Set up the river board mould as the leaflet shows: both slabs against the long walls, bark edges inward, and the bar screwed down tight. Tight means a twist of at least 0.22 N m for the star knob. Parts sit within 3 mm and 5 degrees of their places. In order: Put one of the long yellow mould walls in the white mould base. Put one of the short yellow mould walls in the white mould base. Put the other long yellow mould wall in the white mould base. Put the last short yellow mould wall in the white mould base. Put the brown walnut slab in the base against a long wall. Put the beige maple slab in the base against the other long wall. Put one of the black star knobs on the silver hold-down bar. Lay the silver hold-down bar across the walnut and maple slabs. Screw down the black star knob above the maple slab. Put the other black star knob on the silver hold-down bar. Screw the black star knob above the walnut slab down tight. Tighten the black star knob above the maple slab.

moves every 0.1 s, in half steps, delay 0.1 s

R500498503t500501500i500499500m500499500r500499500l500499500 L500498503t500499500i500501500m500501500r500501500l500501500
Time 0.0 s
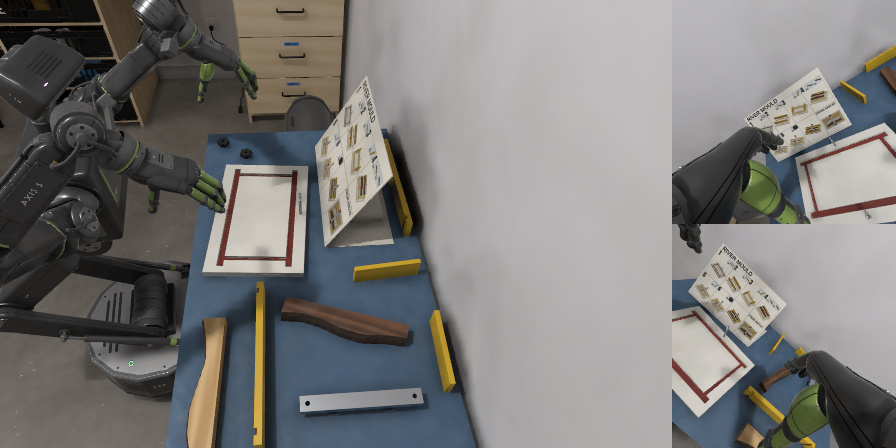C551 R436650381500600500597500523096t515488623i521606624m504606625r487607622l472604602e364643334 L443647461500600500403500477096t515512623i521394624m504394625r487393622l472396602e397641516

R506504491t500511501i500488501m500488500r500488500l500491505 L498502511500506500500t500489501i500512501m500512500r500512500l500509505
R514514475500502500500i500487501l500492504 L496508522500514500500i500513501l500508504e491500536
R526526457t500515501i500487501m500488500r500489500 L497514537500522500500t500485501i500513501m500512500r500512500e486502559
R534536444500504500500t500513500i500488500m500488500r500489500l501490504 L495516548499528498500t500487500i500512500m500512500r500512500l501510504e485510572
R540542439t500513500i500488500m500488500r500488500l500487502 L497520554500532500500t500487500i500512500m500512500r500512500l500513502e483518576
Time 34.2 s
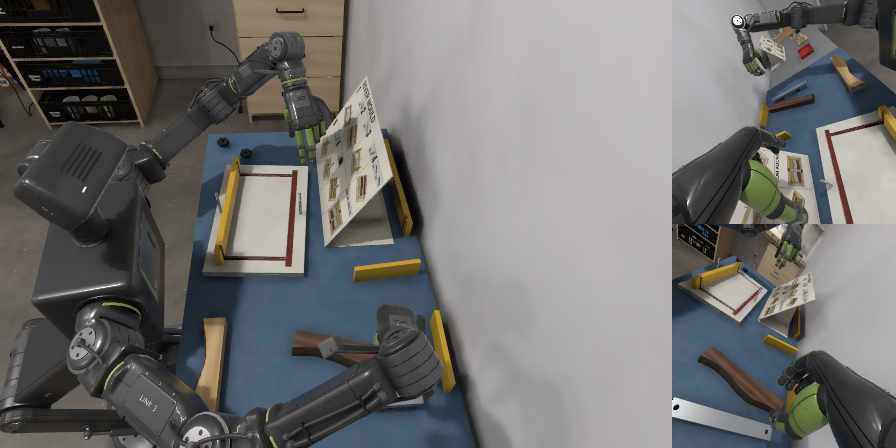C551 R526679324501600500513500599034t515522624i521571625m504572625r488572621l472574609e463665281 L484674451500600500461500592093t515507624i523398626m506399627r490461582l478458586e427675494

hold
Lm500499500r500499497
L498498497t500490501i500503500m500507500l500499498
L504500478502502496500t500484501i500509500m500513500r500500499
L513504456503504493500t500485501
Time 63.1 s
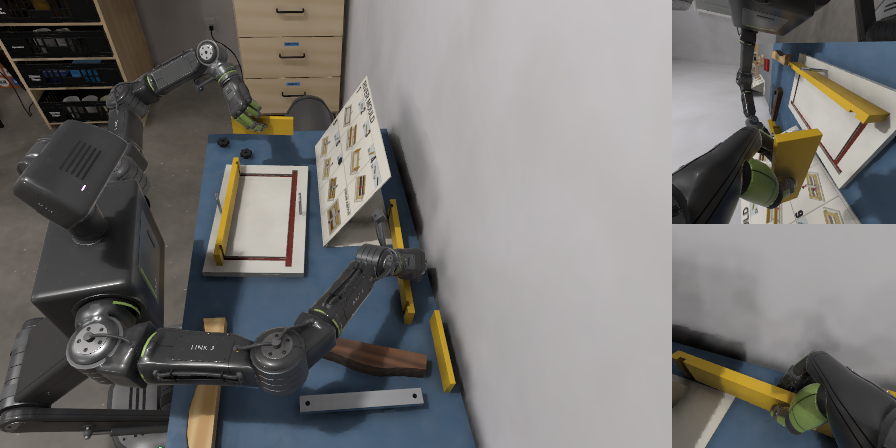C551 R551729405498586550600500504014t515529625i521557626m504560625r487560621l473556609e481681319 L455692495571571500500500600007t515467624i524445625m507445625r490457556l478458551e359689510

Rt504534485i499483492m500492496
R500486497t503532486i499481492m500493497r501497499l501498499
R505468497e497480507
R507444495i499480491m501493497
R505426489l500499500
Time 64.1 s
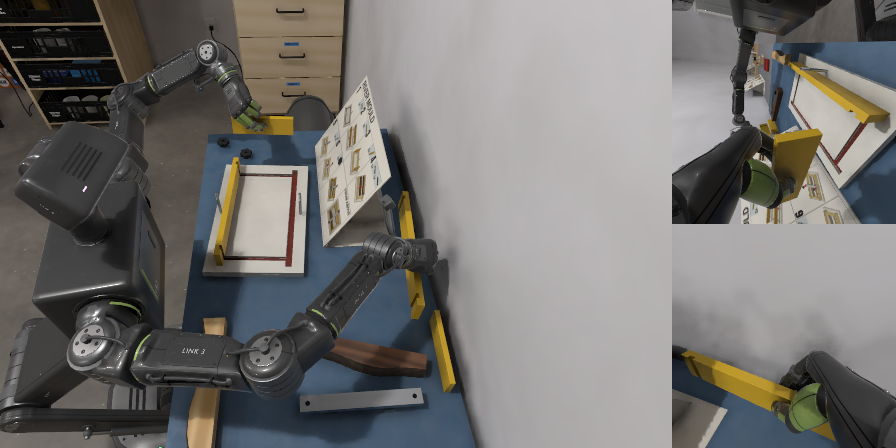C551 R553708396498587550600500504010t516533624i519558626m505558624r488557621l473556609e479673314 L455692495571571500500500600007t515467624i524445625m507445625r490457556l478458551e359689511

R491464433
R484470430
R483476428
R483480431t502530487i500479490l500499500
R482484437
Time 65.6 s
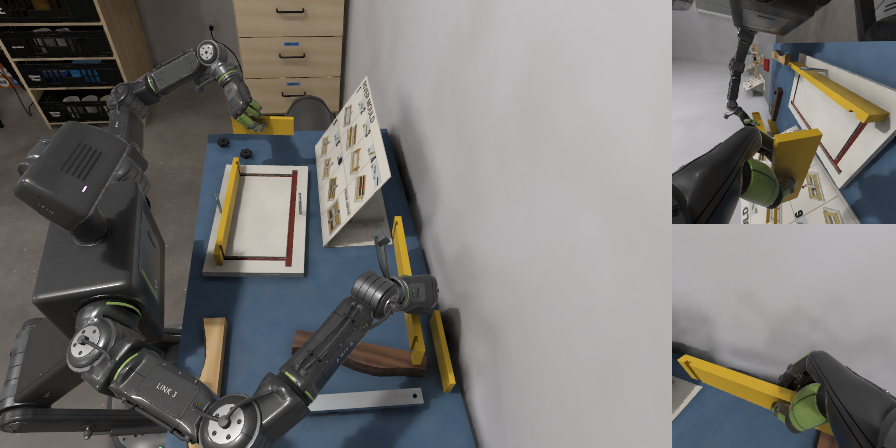C551 R543699367498587550600500504010t516532624i523557625m505558624r487557621l473556609e468670285 L455692495570571500500500600007t515467624i524445625m507445625r490457556l478458551e359689510

R420492481
R413494481
R411496482r501497499e459498453
R411496485
R407496488
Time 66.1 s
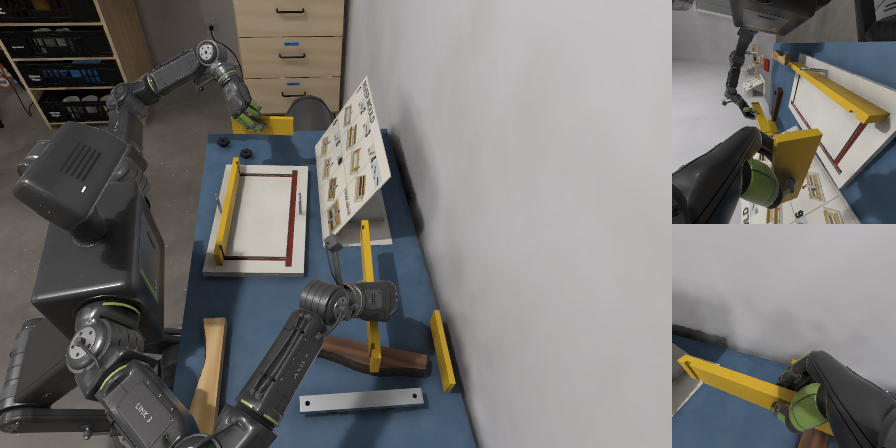C551 R520699363499586550600499503010t516532624i523557625m505558624r488557621l473556609e457671272 L455692495571571500500500600007t515467624i524445625m507445625r490457556l478458551e359689511

R408498499497498502500
R410500515
R415504529496500501500m499494498l501498499e497482502
R422508539496500501500
R428510551496498501500
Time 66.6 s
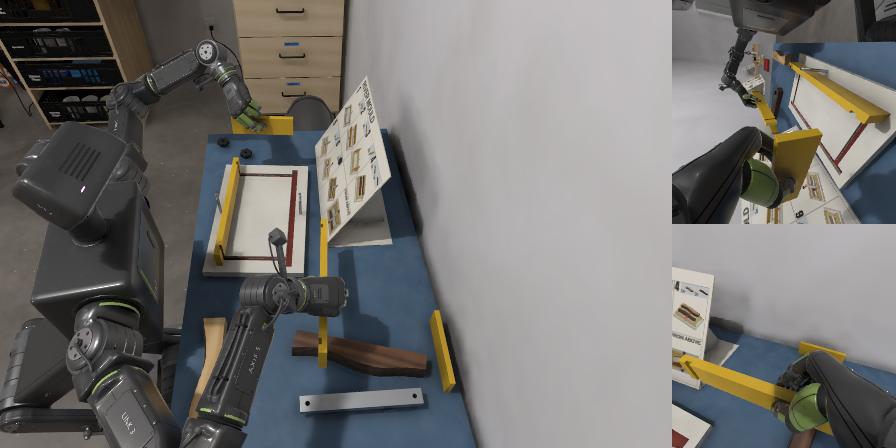C551 R498700367499588548600499504010t516532624i524557625m504558624r488557621l474556609e453670269 L455692495571571500500500600007t515467624i524445625m507445625r490457556l478458551e359689511

R435510561494498502500
R446510568e539458565
R455510574
R461510580500500500500l500499500
R462512581
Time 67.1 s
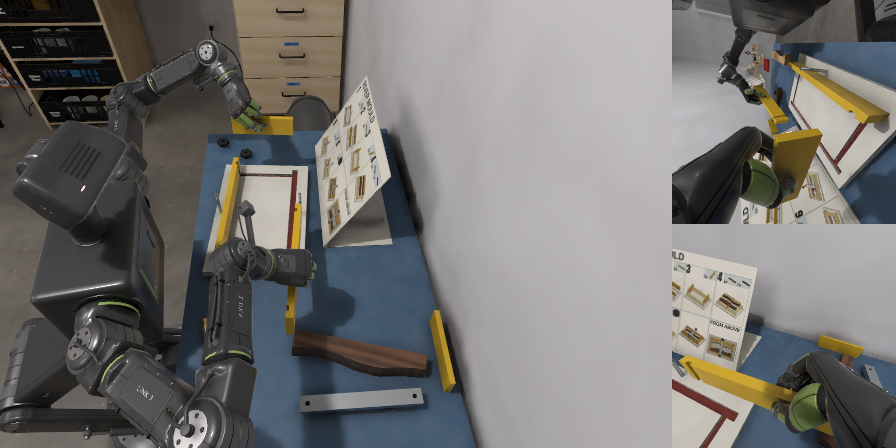C551 R483703385498589545600500504010t516532624i524557625m504557624r488557621l474556609e462660283 L455692495571571500500500600007t515467624i524445625m507445625r490457556l478458551e359689510

R468510582e532470600
R473506583
R476504583 Lt502482494i498506498
R479504584
R490504586e508490597
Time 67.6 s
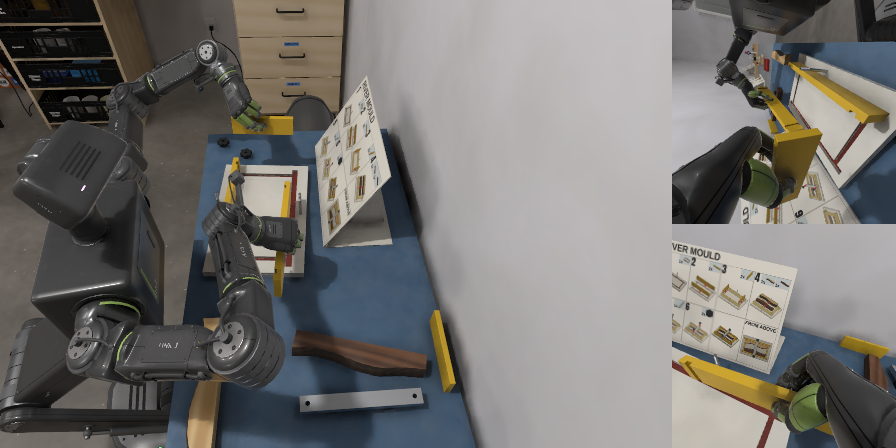C551 R474707412498590544600500504010t516532624i524557625m504557624r488557621l474556609e472653317 L455692495571571500500500600007t516467624i523444625m507445625r490457556l478458551e359689511

R501504588
R508502583i496480490m501494497r500497499
R511498573
R512496558e494502556
R510496542
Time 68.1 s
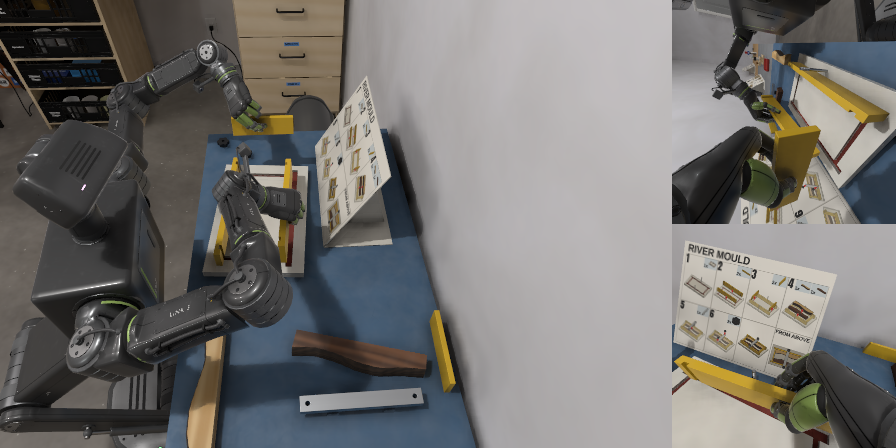C551 R476708433498590544600501504010t516531624i526556625m504557624r488557621l474556609e473654335 L455692495570571500500500600007t516466624i523444625m507446625r490457556l478458551e359689511

R506496523t502532486m500495498
hold
Lt500483494
hold
hold
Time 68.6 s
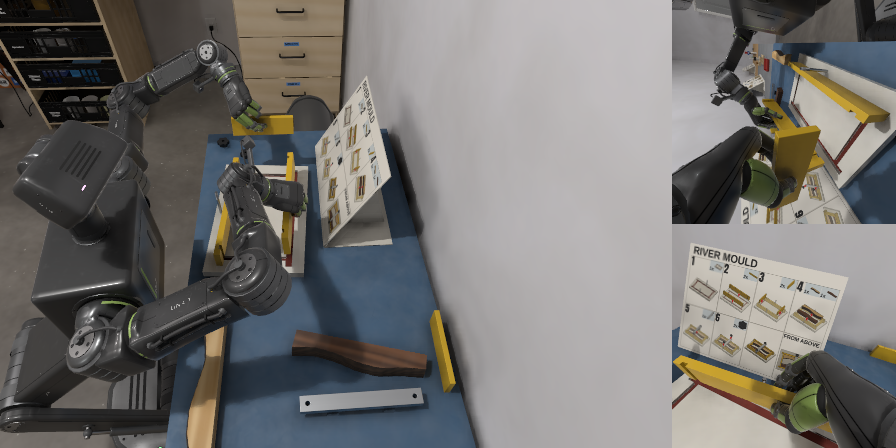C551 R477708437498590544600500504010t516531624i526555625m504557624r488557621l474556609e472654341 L455692495571571500500500600007t516466624i523444625m507445625r490457556l478458551e359689511

R500502500t503530488m500496499
R502510506501502502500t502528489i494483492m500497499
R501514509502504503500t502526490
R501514509500504503500t502525491i494484493
R500514510500502503500t502524491i496484493
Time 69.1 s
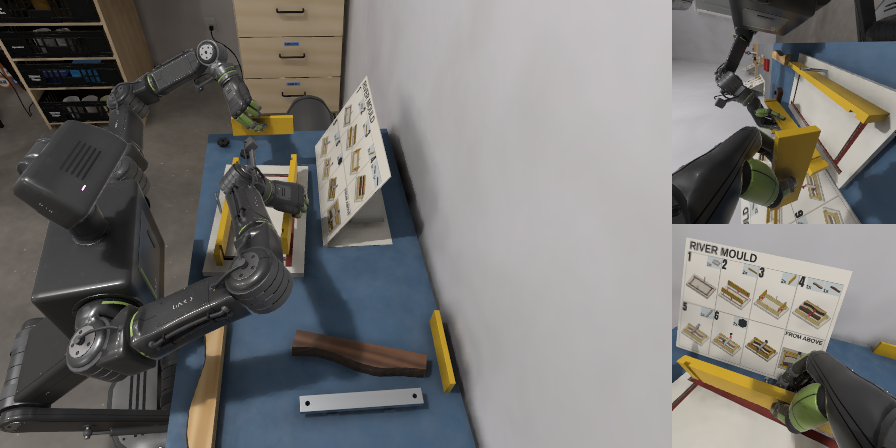C551 R478712439497589545600502502010t516531624i522557625m504557624r488557621l474556609e472656343 L455692495571571500500500600007t516466624i523444625m507445625r490457556l478458551e359689511

R498514511502502503500i498485494m500498499
R499512508501502502500t503522492i501486494l499501500
R500508503
R499506498i499485494 Lt499483494
R498506497
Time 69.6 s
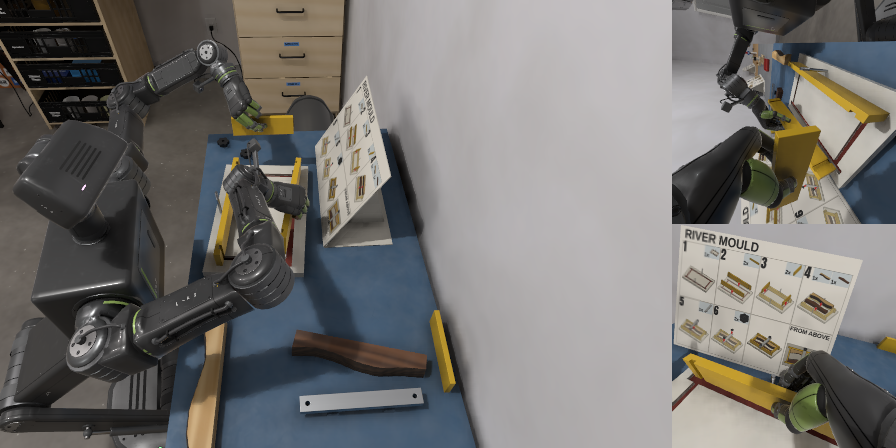C551 R478715442496589545600504501011t515532624i521558625m504558624r488556621l473556609e473659346 L455692495571571500500500600007t516466624i523444625m507445625r490457556l478458551e359689511

R498506497t502521493
R500506497
hold
hold
R498496497
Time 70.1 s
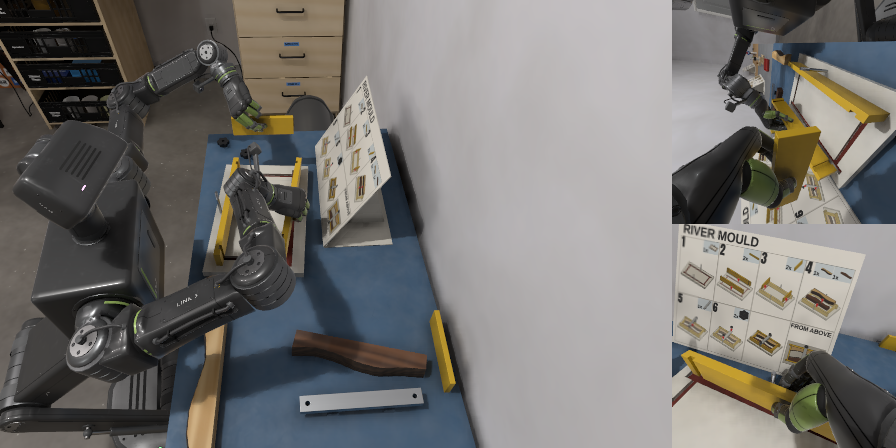C551 R478717442496589545600504501011t515532624i520558625m504558625r488556621l473556609e473660346 L455692495571571500500500600007t516466624i523444625m507445625r490457556l478458551e359689511

R498496497500500497500
R499496498499498496500
R499498498499496496500
R499496498501494494500
R498496497501494494500
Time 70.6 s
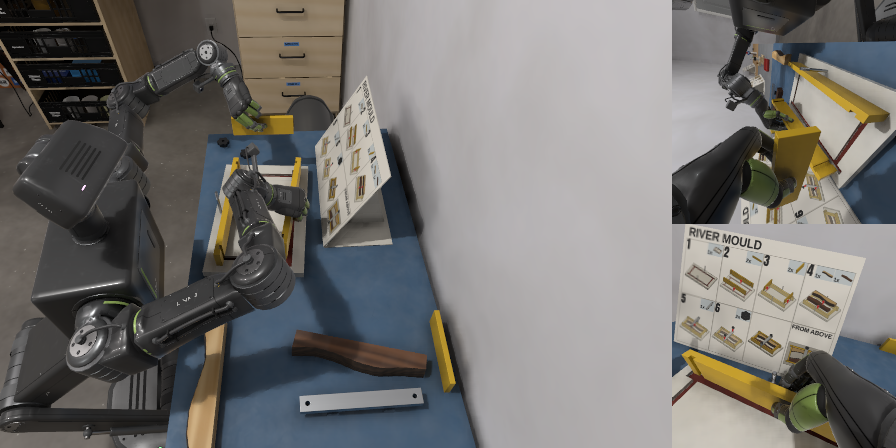C551 R478717442498589545600501503011t515532624i520558625m504558624r488556621l473556609e473660347 L455692495571571500500500600007t516466624i523444625m507445625r490457556l478458551e359689511

R496496498498496494500
R496496498498496494500
R497496500501496494500e495492503
R498498497
hold
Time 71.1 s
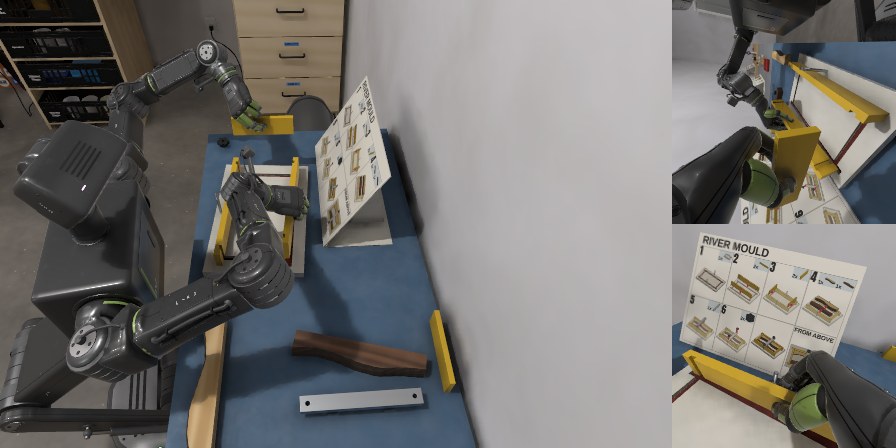C551 R478717442501589545600495507011t515532624i520558625m504558624r488556621l473556609e473659346 L455692495571571500500500600007t516466624i523444625m507445625r490457556l478458551e359689511

R498498497
R496500498 Lt498483494
hold
hold
hold
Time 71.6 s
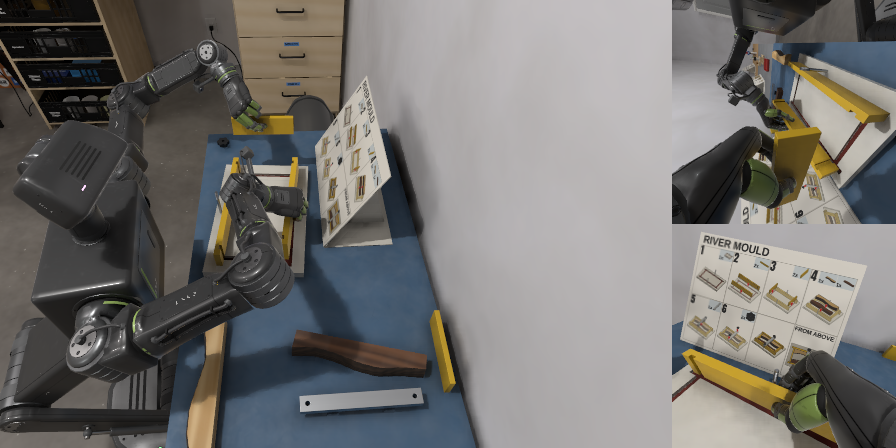C551 R477718442501589545600495507011t515532624i520558625m504558624r488556621l473556609e473659347 L455692495571571500500500600007t515466624i523444625m507445625r490457556l478458551e359689511

R500496497500498500500
hold
hold
R498498497500498500500
hold
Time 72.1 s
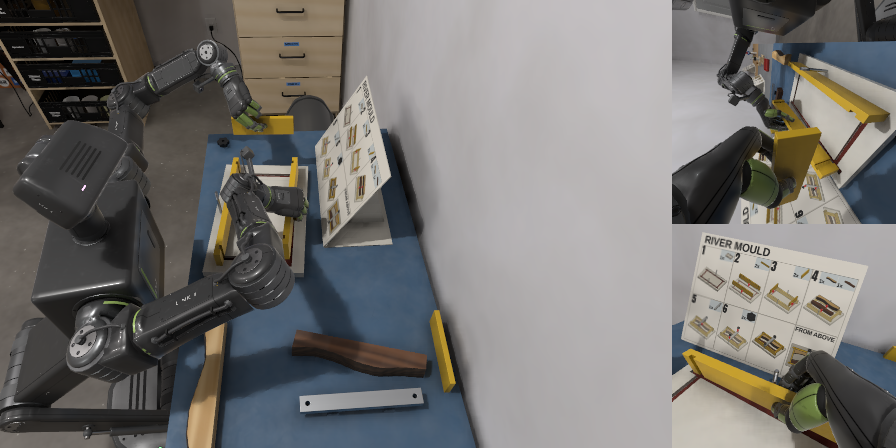C551 R478718442500589545600495509011t515532624i520558625m504558624r488556621l473556609e473659346 L455692495571571500500500600007t515466624i523444625m507445625r490457556l478458551e359689511

hold
R500496497500498500500
hold
R499498498
R499502498
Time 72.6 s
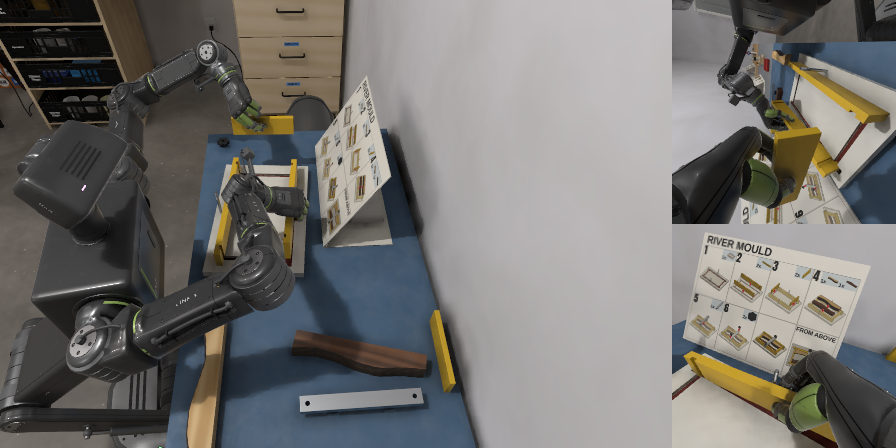C551 R478718442500589545599495510011t515532624i520558625m504558624r488556621l473556609e473659346 L455692495571571500500500600007t515466624i523444625m507445625r490457556l478458551e359689511

R499502498498500501500
R499500498
R497498500
R499500498
hold
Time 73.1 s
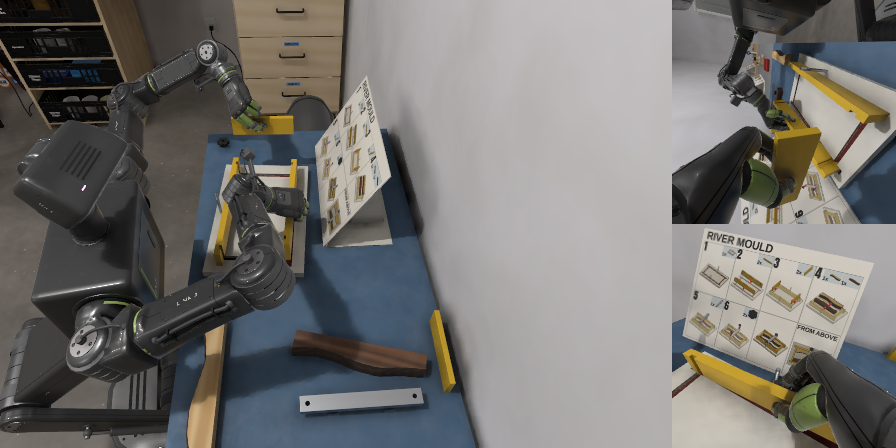C551 R478719442499590544599496510011t515532624i520558625m504558624r488556621l473556609e473660346 L455692495571571500500500600007t515466624i523444625m507445625r490457556l478458551e359689511

hold
hold
R499500498501500502500
R498504501504500502500
R500506500506500501500
R500506500506500501500
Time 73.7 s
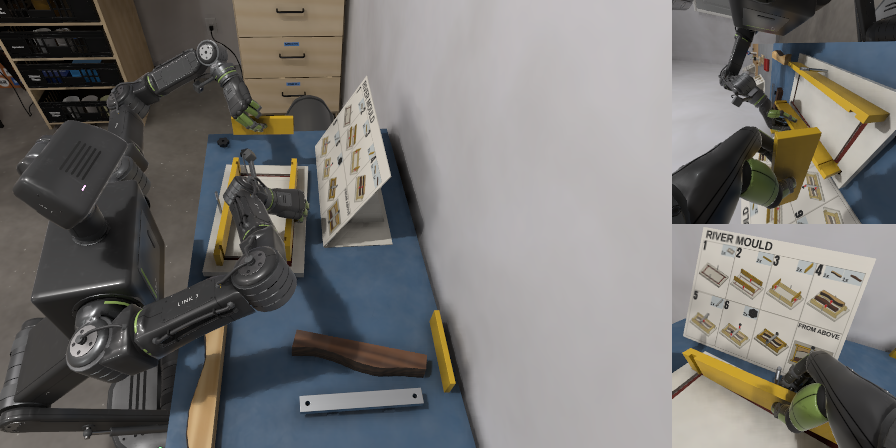C551 R478721443498589546599497510011t515532624i520558625m504558624r488556621l473556609e474661346 L455692495571571500500500600007t515466624i523444625m507445625r490457556l478458551e359689511

R499504498
R499504498503500500500
R499502498504500499500
R499502498503500500500
R499502498503500500500
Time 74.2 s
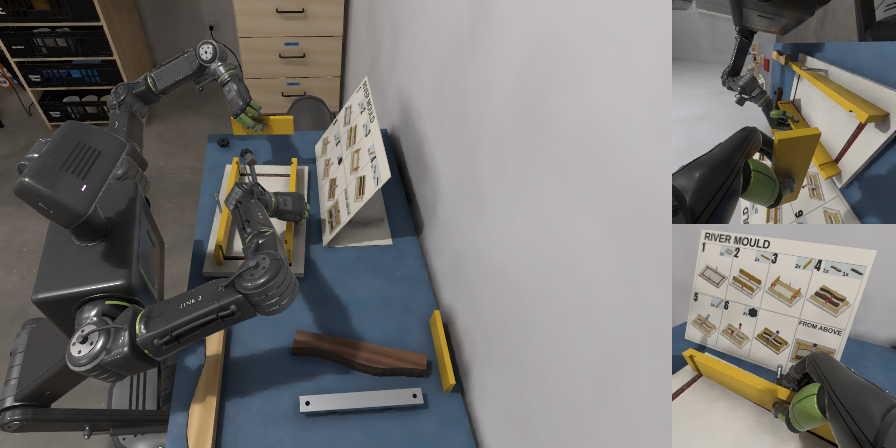C551 R478722443498587549600497509011t515532624i520558625m504558624r488556621l473556609e475663346 L455692495571571500500500600007t515466624i523444625m507445625r490457556l478458551e359689511

R500504500504500502500
R499504498504500502500
R498504497504500499500
R498504497504500499500
R499504498
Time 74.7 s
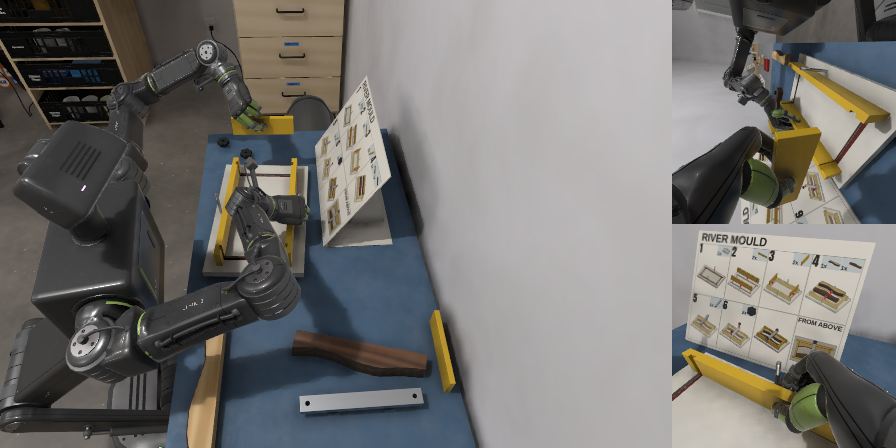C551 R478724443498585552600497509011t515532624i520558625m504558624r488556621l473556609e476665345 L455692495571571500500500600007t515466624i523444625m507445625r490457556l478458551e359689511

R499504498503500500500
R499504498504500499500
R499504498e500500503
R499504498
R499504498
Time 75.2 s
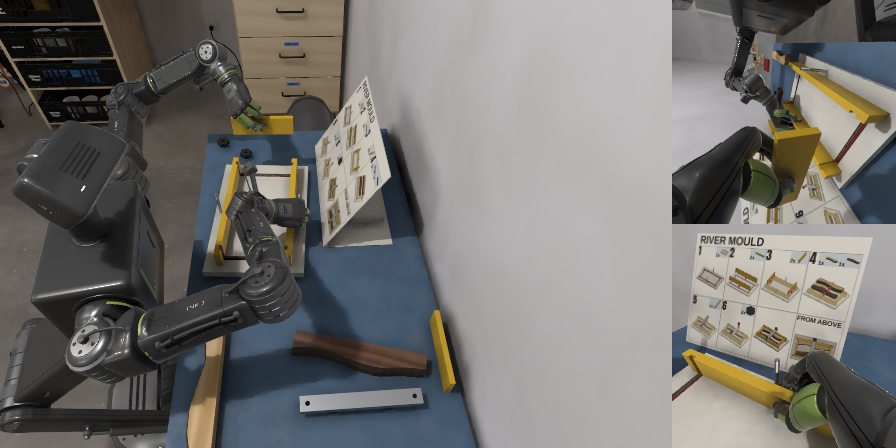C551 R478725443498584554600497509011t515532624i520558625m504558624r488556621l473556609e476666344 L455692495571571500500500600007t515466624i523444625m507445625r490457556l478458551e359689511

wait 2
R502500499t501510497i500492497m500498499r500499500 Lt500483494
R502496499t499500500i500499500m500499500r500500501
R501492494t500498500i500502500m500502500r500502500l500502500
R500488490t500497500i500505500m500505500r500504500l500505500
R501476484t501493499i500511499m500511500r500508499l500511500
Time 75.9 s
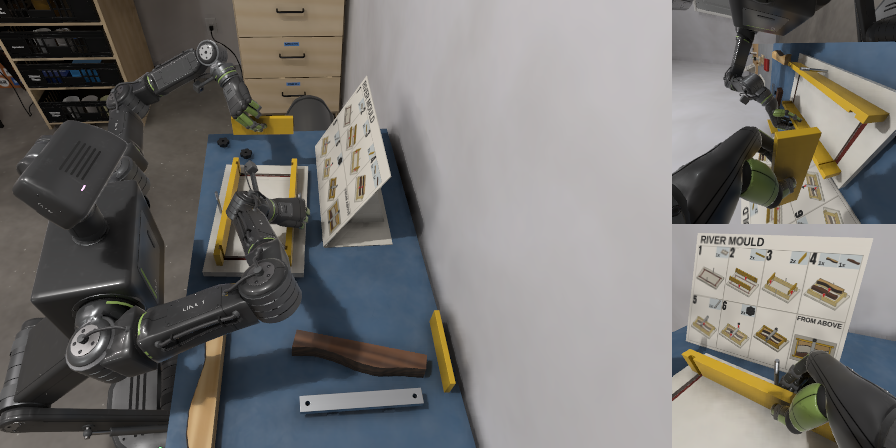C551 R478725443498584554600497509014t515529625i520559626m504558625r488556622l473556609e476666344 L455692495571571500500500600007t515466624i523444625m507445625r490457556l478458551e359689511

R500462480t500493500i501510500r500509500
R500446476t500496500m500506501r500510500l500509500e493466473
R497438472498498501500l499506500
R493432473493492500500t500501500i501500500m500501501
R488430477488484501500
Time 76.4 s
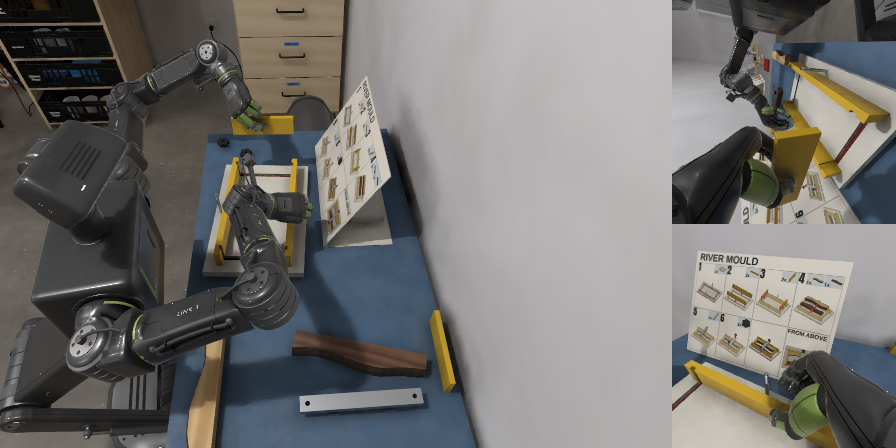C551 R478712437497585553599497510031t515523624i521570625m504569625r488569621l473570609e474657335 L455692495571571500500500600007t515466624i523444625m507445625r490457556l478458551e359689511

R482432478484480502500t500501500e481456474
R477440477483478500500
R473454480483474497500
R477470485487472495500
R478478486491470494500
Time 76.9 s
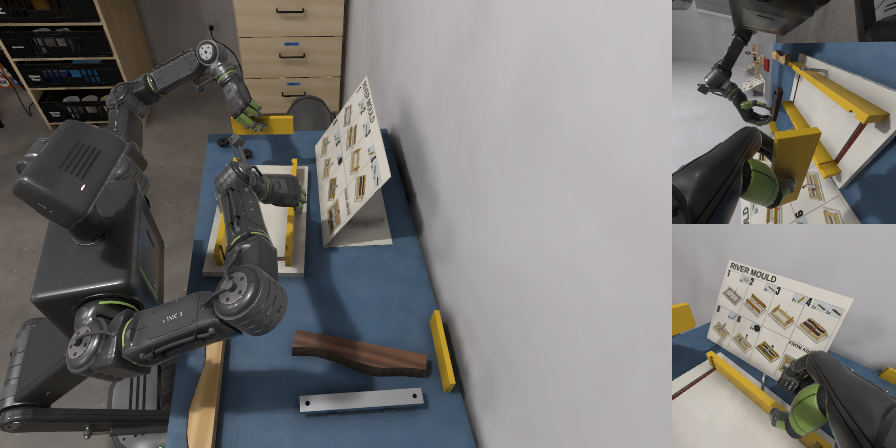C551 R473698431489591540596499529030t515524624i521569625m504569626r488570621l472571609e471649329 L455692495571571500500500600007t515466624i523444625m507445625r490457556l478458551e359689510

R478478486491470494500
R476480487491470494500
R473480490491470494500
R475484489491470494500
R477484489491472494500e497496495
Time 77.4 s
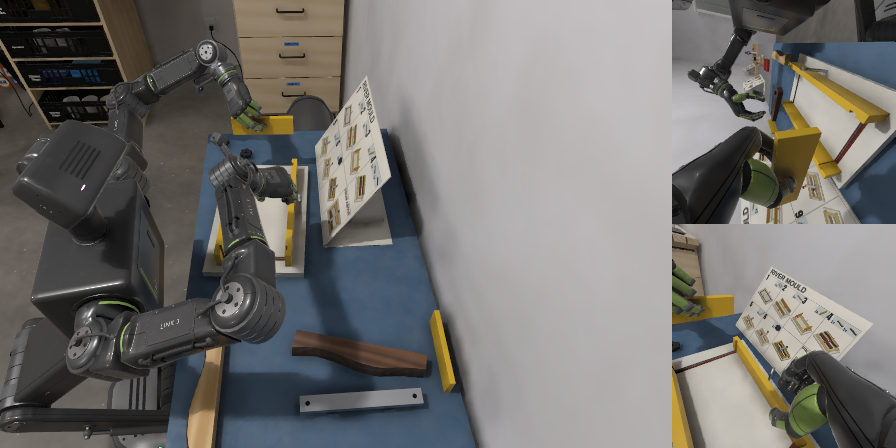C551 R466693428485595527584498555030t515524624i521569625m504569626r488570621l472571609e471649325 L455692495571571500500500600007t515466624i523444625m507445625r490457556l478458551e359689510

R479488491491472494500
R477490492493470493500
R480494492493472493500
R481496494492476496500
R485496496493482497500
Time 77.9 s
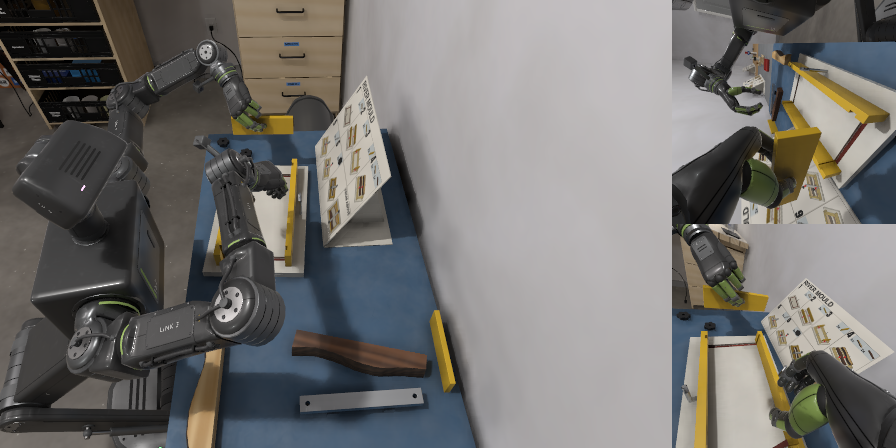C551 R460690425485598514564499577030t515524624i521569625m504569626r488570621l472571609e471650325 L455692495571571500500500600007t515466624i523444625m507445625r490457556l478458551e359689511

R489498495496488498500
R493498497499494498500
R498498497
hold
hold
L500506493501502502500
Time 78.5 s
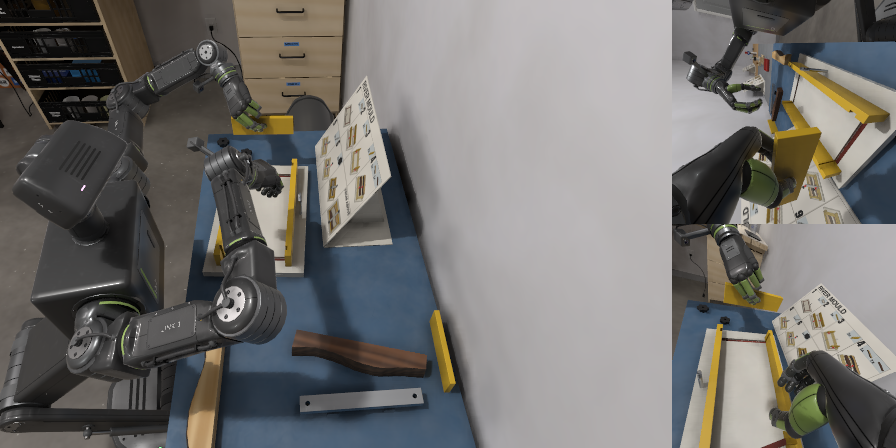C551 R458690425486598510558500582030t515524624i521569625m504569626r488570621l472571609e471650325 L455692495571571500500500600007t515466624i523444625m507445625r490457556l478458551e359689511

L500518486501504504500
L500526480502504506500
L499530478503504508500
L498534477504504509500
L500534476503506508500
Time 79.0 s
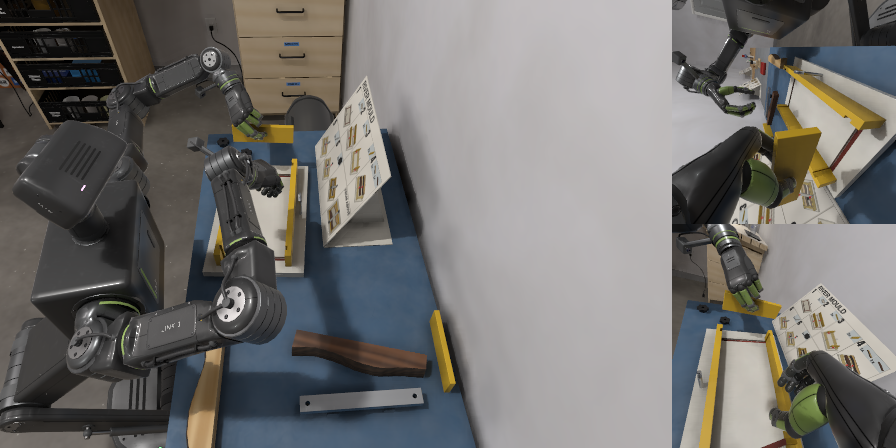C551 R458690425486598510558500582030t515524624i521569625m504569626r488570621l472571609e471650325 L455698492567574499503499600007t515466624i523444625m507445625r490457556l478458551e359689511

L501532477503506508500
L500528480503504508500
L501522484502502506500
L502514489501502504500
L500506493
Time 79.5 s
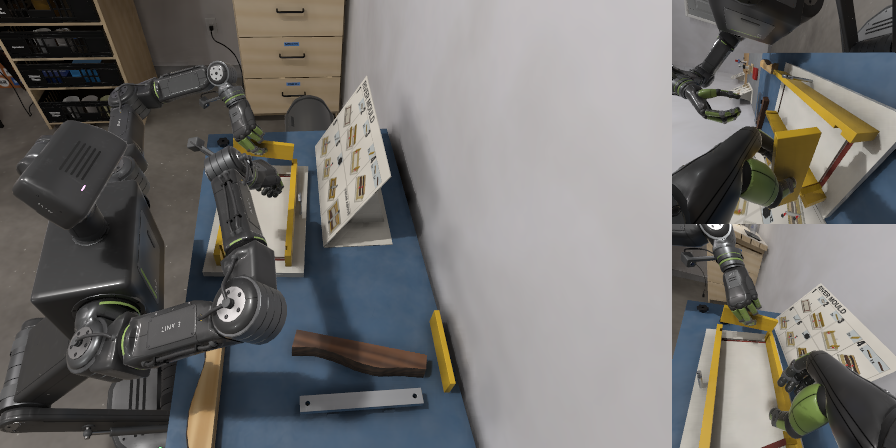C551 R458690425486598510558500582030t515524624i521569625m504569626r488570621l472571609e471650325 L455707486562579499507496600007t515466624i523444625m507445625r490457556l478458551e360689511

hold
hold
hold
L499500498
L499506498
L499508498
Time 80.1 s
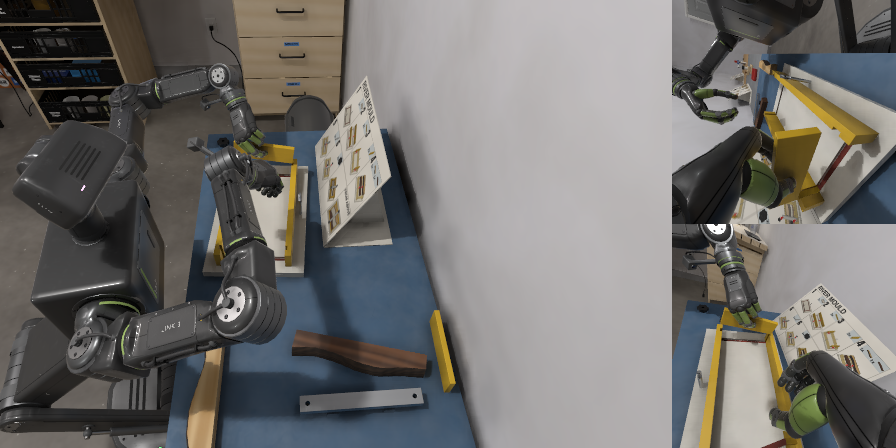C551 R458690425486598510558500582030t515524624i521569625m504569626r488570621l472571609e471650325 L455709486561579498508496600007t515466624i523444625m507445625r490457556l478458551e360689511

L499506498
hold
L498500497
L499500496
hold
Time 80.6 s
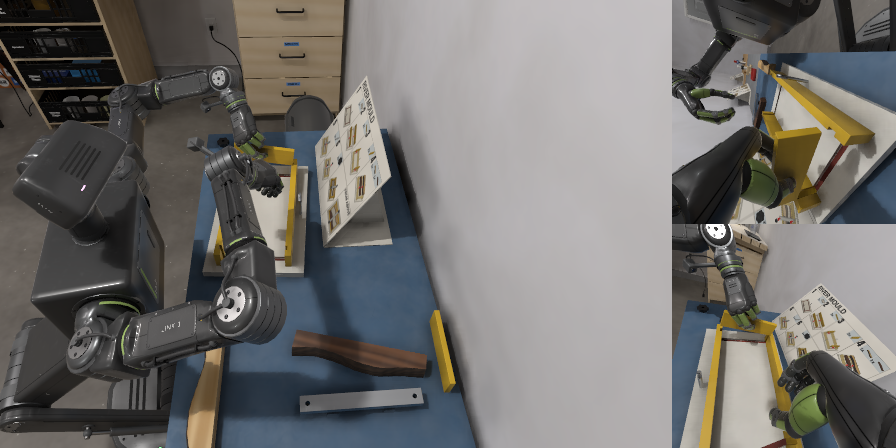C551 R458690425486598510558500582030t515524624i521569625m504569626r488570621l472571609e471650325 L455711486561579498508496600007t515466624i523444625m507445625r490457556l478458551e360689511

L500500497
L499502498499500498500
L499504498497500500500
L498504501
hold
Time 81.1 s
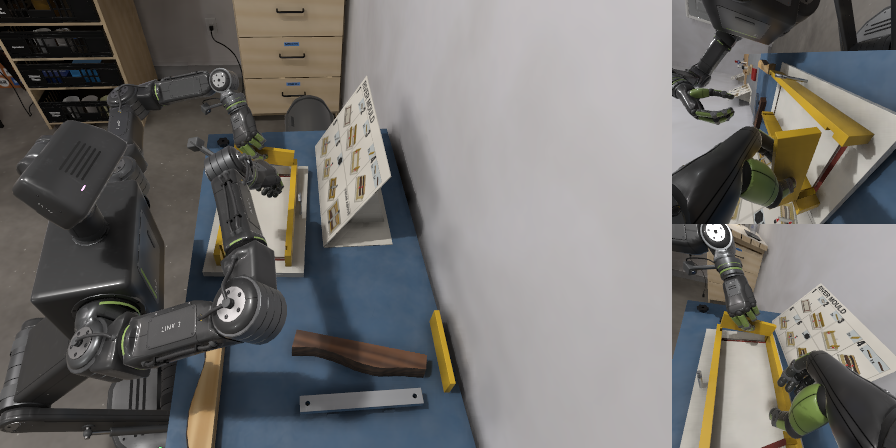C551 R458690425486598510558500582030t515524624i521569625m504569626r488570621l472571609e471650325 L455712486561579497508498600007t515466624i523444625m507445625r490457556l478458551e359689511

L499498498
hold
hold
L498500497500500497500
L498502497500500493500
L498502497500500493500
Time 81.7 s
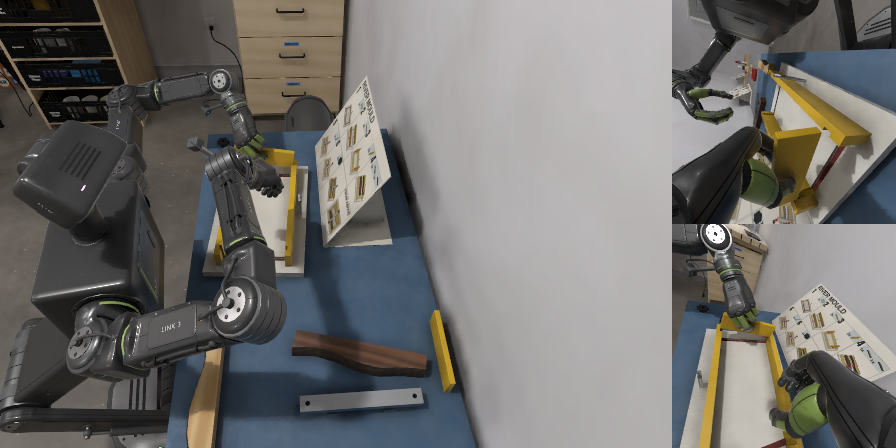C551 R458690425486598510558500582030t515524624i521569625m504569626r488570621l472571609e471650325 L455713486563578497507498600007t515466624i523444625m507445625r490457556l478458551e358689510

Re500500503 L499502498500500493500e489510498
L499504498500500493500
L499502498500500493500
L498502497499500496500
L498500497
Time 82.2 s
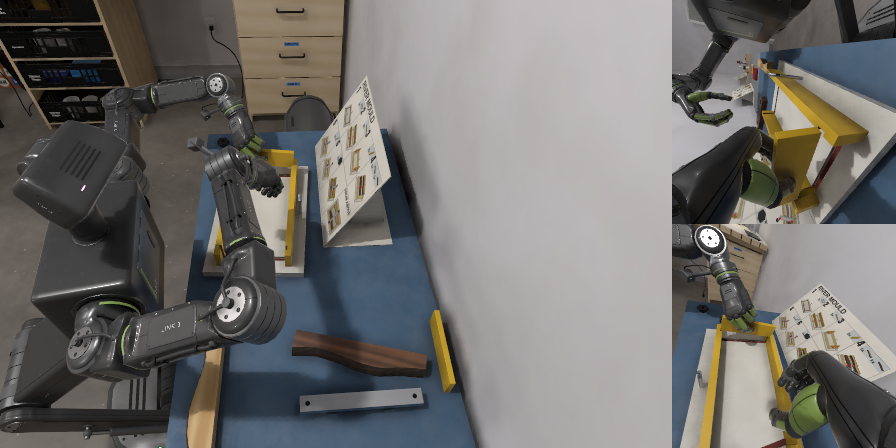C551 R458690425486598510558500582030t515524624i521569625m504569626r488570621l472571609e471650325 L455714486567574497507498600007t515466624i523444625m507445625r490457556l478458551e355691509

L498500497500500497500
hold
L499500498500500497500t501483494i500507498m499510495
L499502498499500496500
L498504497499500496500
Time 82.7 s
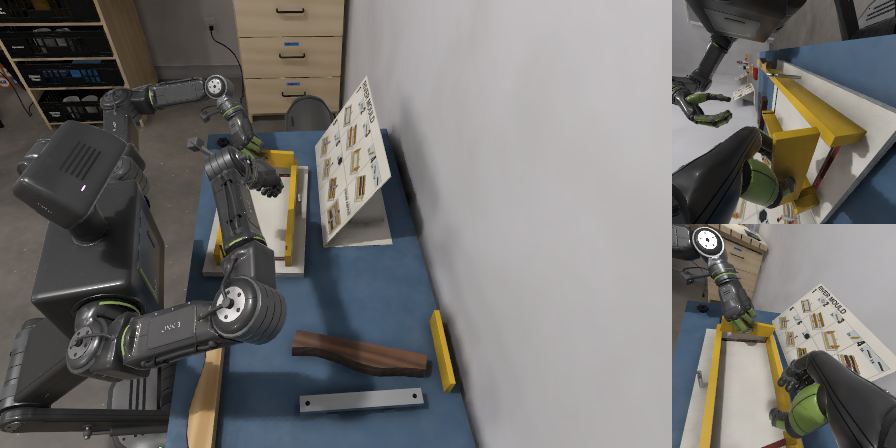C551 R458690425486598510558500582030t515524624i521569625m504569626r488570621l472571609e471650325 L454715486569572497507498600007t515466624i524444626m507445625r490457556l478458551e354691509

L498502497499500496500
L498500497
hold
L499498498
hold
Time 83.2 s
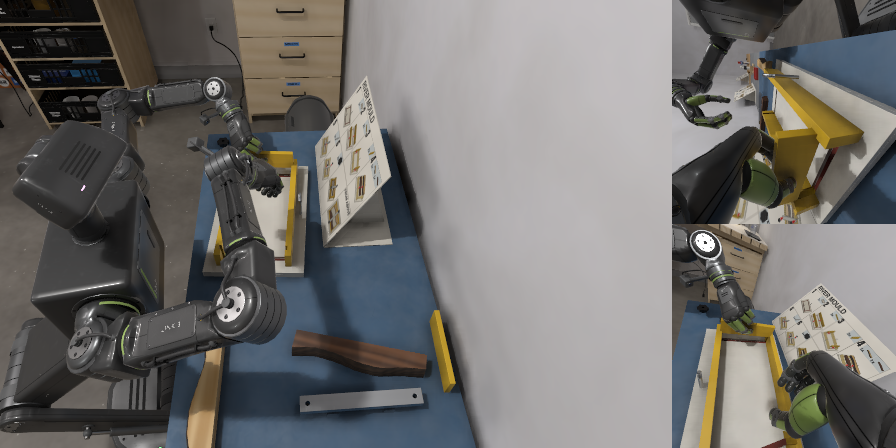C551 R458690425486598510558500582030t515524624i521569625m504569626r488570621l472571609e471650325 L454716486571570496507498600007t515466624i524444626m507445625r490457556l478458551e352692509

L499498498
L499506498
L500514500497500500500
L500516500
L500516500
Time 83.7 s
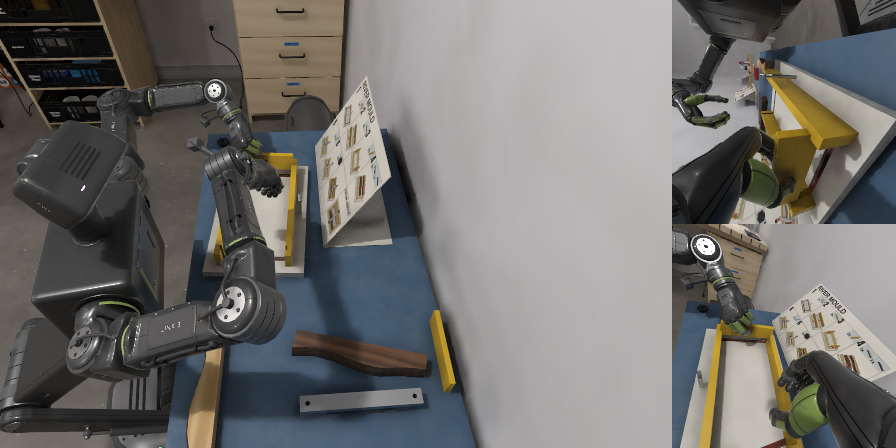C551 R458690425486598510558500582030t515524624i521569625m504569626r488570621l472571609e471650325 L454718486571570495507499600007t515466624i524444626m507445625r490457556l478458551e352692508

L499516498
L499514498
L499512498
L499512498
L499512498
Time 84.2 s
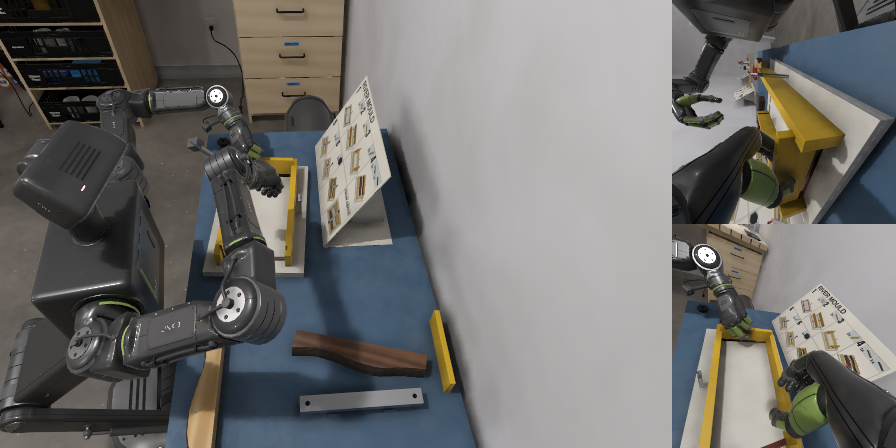C551 R458690425486598510558500582030t515524624i521569625m504569626r488570621l472571609e471650325 L454723486571570495507499600007t516466624i524444626m507445625r490457556l478458551e351692508

L499512498
L500510497
L500506497
L499506498
L499506498
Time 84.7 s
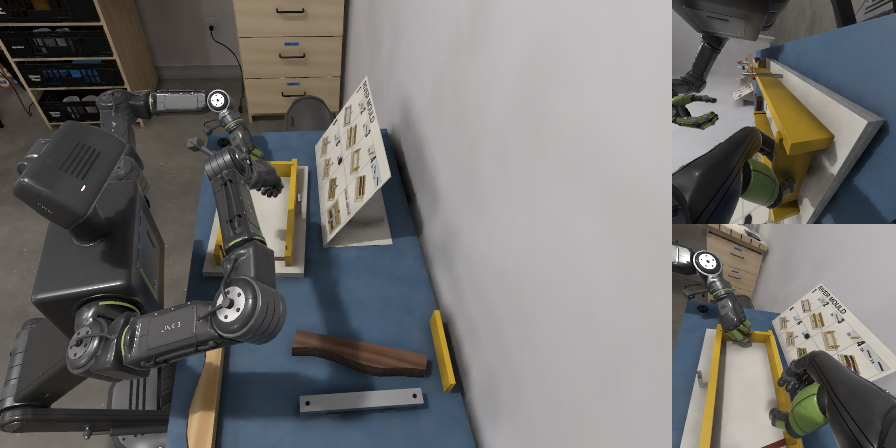C551 R458690425486598510558500582030t515524624i521569625m504569626r488570621l472571609e471650325 L454726486571570495507499600007t516466624i524444626m507445625r490457556l478458551e351692508

L499508498
L500506497
L500506497500500500500
Lt502483494i498507497
hold
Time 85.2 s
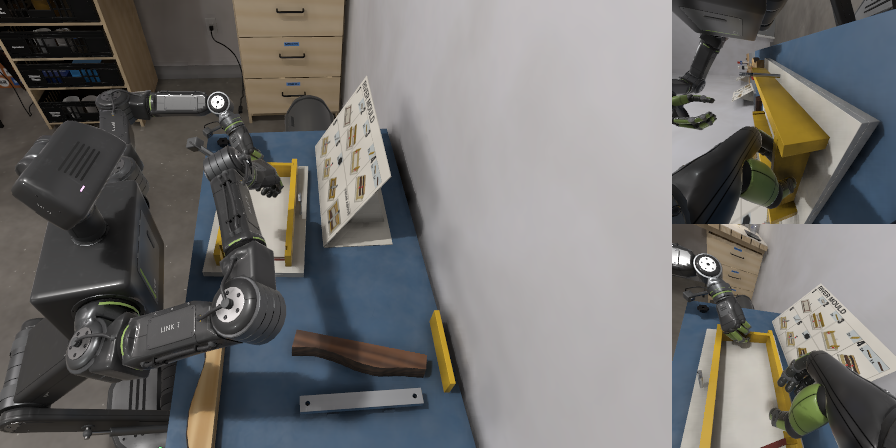C551 R458690425486598510558500582030t515524624i521569625m504569626r488570621l472571609e471650325 L454727486572570495507499600007t515466624i524444626m507445625r490457556l478458551e351692508

hold
Rt500499500i500502501m500500499
Rt500492501i499511502m500492494r500495498l500499500
Rt500479502i497524502m501478477r501482487l503486496
Rt500472501i495530499m502477462r502471467l507470479
Rt500472497i495525496m502485461r502477456l507469461
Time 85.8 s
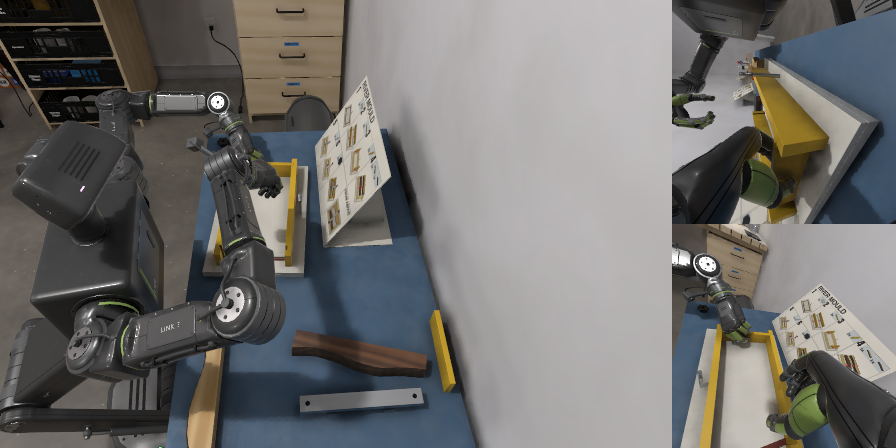C551 R458690425486598510558500582044t515511626i520587628m505553611r488558614l474563607e471650325 L454727486572570495507499600007t515466624i524444625m507445625r490457556l478458551e351692508

Rt500482496m501495475r502488463l504484460
Rm500498489r501498477
Rm500499494r500500491l500500490
Rm500500496r500501496l500500498
R506498488500502500500t500515501i499489501r500501498l500500496 L500502497t502491498i499503499m499505498
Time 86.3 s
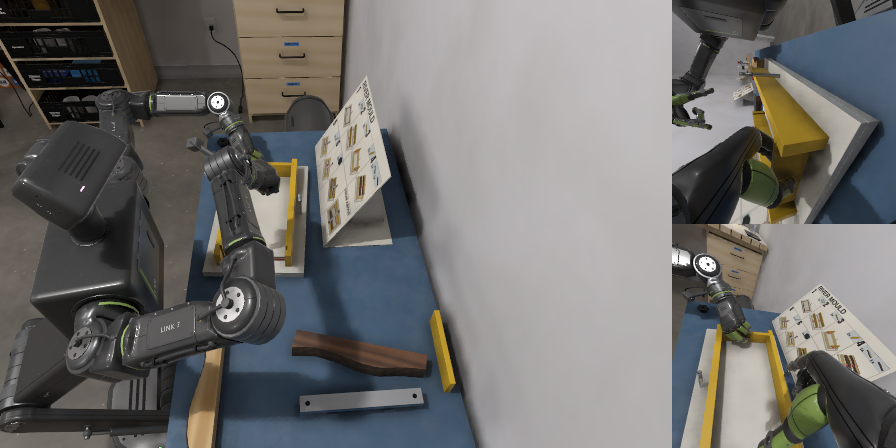C551 R458690425486598510558500582071t515488623i515606624m506543576r490540568l479539563e471650325 L454727486572570495507499600007t515466624i524444625m507445625r490457556l478458551e351692508

R517498468499506498500t500517502 L503498493t499500500i500501500m500501500
R529498447498512494500t500516501i500487501r500500499l500500497e492492454 L503488493t500502500i500498500m500498500
R537498432497516492500t500512500i500487500 L499474496t500504500i500496500m500496500
R541496424497518492500t500512500i500487501 L497454495t500509499i500486500m500487499r500501502l500501501
R546498423497518492500t500514500i500488500 L492440496t500512500i500487500m500486500r500503503l501503503
